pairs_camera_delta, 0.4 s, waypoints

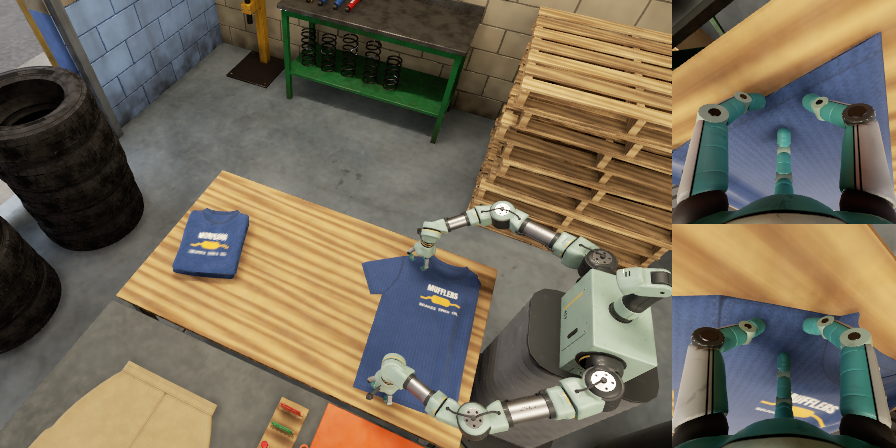R 386 171 1888, -4 61 79, 94 30 -17, 50, tips 0 -33 146, 28 16 146, -29 16 146. L 178 618 1536, -4 61 79, -94 -29 17, 49, tips 0 33 147, 28 -16 147, -28 -16 147. Base. Camera 1604, 4 -60 -80

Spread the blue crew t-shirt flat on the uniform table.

R: position x=+0 y=+2 z=+3 rotation rx=+0.4 ry=-0.6 rz=+0.5 grip=-12 thumb thumb_x=+0 thumb_y=+5 thumb_z=+0 index index_x=-5 index_y=-3 index_z=+0 middle middle_x=+5 middle_y=-3 middle_z=+0 | L: position x=+0 y=+3 z=+3 rotation rx=+0.0 ry=+0.1 rz=-0.1 grip=-46 thumb thumb_x=+0 thumb_y=-23 thumb_z=-8 index index_x=-27 index_y=+16 index_z=-12 middle middle_x=+26 middle_y=+15 middle_z=-12 | base forward=+0 left=+1 turn_left=+0.0
